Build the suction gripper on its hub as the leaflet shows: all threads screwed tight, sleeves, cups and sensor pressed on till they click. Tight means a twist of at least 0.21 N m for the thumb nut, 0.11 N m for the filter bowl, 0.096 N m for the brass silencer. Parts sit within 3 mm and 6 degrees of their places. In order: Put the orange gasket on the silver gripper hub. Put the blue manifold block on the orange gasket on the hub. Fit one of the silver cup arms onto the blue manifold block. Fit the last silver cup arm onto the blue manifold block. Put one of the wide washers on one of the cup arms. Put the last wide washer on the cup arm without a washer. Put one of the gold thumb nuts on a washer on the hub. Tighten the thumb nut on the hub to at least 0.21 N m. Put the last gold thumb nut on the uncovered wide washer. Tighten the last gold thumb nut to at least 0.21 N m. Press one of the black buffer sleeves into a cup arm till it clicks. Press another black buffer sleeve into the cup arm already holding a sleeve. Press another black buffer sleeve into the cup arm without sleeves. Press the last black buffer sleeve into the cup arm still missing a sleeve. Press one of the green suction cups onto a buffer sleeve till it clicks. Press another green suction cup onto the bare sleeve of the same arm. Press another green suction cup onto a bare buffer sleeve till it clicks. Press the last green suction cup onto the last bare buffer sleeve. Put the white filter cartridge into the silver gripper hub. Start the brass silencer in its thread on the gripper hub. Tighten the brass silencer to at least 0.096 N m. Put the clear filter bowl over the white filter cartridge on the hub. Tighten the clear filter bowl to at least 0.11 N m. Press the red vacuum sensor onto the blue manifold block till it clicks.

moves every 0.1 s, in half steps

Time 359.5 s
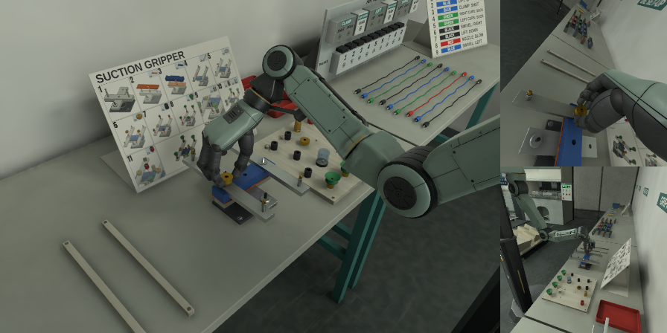C538 R492643417497600496416495446023t520534649i531577650m508577650r487549579e571605375

R500498500499492498500t500502499i499499499m500499499
R502498499500546500500t500507498i499497499m500498498r500500499
R505500497500576500500t501512497i499496499m500497498r500500496
R503498496500582500500t501512498i499495499m500496499
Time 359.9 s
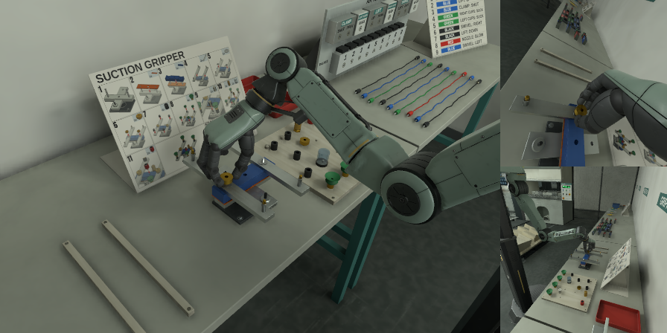C538 R492643417497600497406496467022t519536648i531576650m508577650r487549578e575609370

R501500497500580500500m499494498r500500496
R499500498501576502500t502509498i499494498r500500497
R499500498501572502500r500500497
R499500498502570499500m500495498r500500497
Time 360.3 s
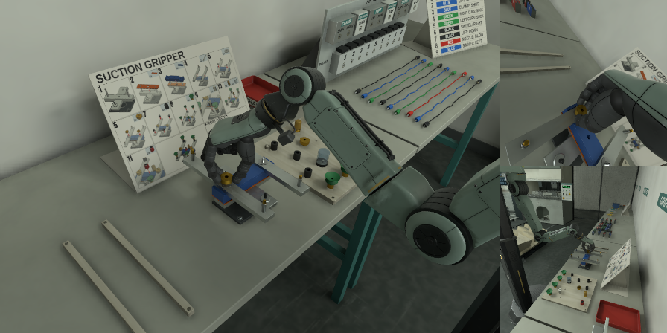C538 R492643416495600499403496524020t519536648i531576650m507576649r487549573e582616357

R499500498502570499500r500501497
R499500498503568501500
R499500498503566501500r500501497
R499500498500564500500
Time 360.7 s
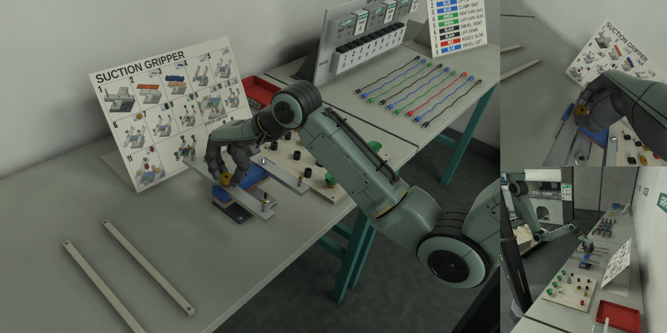C538 R492643416495600501424495565020t519536648i531576650m508576649r487550570e584618349

R497500499500564500500
R497500499502566499500r499502499
R497500499502570499500
R497500499499572498500
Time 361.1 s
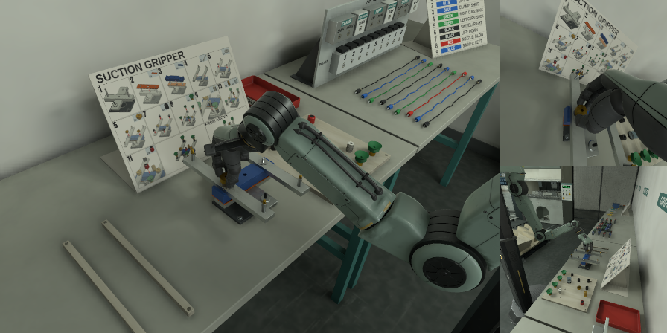C538 R492643416496600504471495596020t519536648i531576650m508575649r486552568e578617347

R497500499499574498500
R497500499501576497500
R497500499501578497500t502508498i499496499m500497499
R498498501499564498500t501503500i500499500m500499500
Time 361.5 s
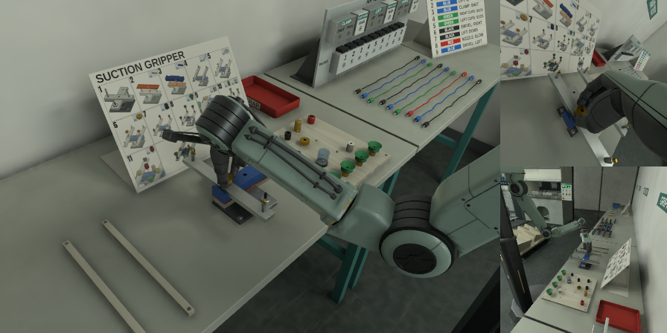C538 R492643416498600505521495598020t519536648i531575650m508576649r486552568e564611350

R498498501499546498500t500499500i500501500m500501500
R498498501499524498500
R500500500499508498500t500499500i500501500m500501500
Ri500501500
